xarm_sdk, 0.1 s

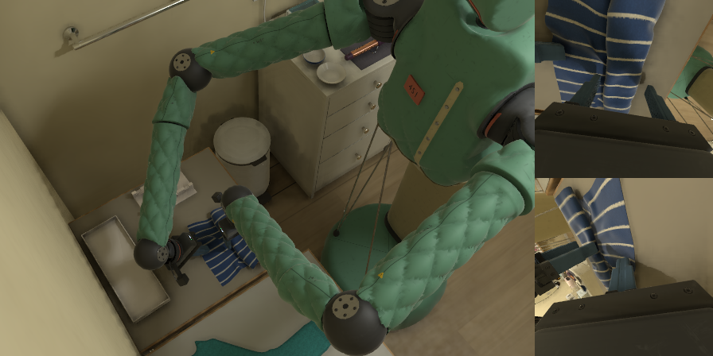R 714 -164 816, -67 0 -74, 74 1 -67, 0. L 605 -135 830, 0 0 -100, -100 0 0, 78. Base. Camera 908 455 2224, -29 -44 -85, -84 55 0
right.set_servo_cartesian([714.3, -164.1, 816.4, -137.8, -0.1, 90.6])
right.set_gripper_position(0)
left.set_servo_cartesian([605.3, -135.5, 829.7, 179.9, 0.2, -89.7])
left.set_gripper_position(602)
base.move(0.0, 0.0, 0.0)

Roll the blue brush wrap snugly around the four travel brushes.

right.set_servo_cartesian([713.8, -164.1, 814.6, -137.9, -0.2, 90.6])
right.set_gripper_position(35)
left.set_servo_cartesian([604.9, -134.7, 824.3, 180.0, 0.2, -89.7])
base.move(0.0, 0.1, 0.0)
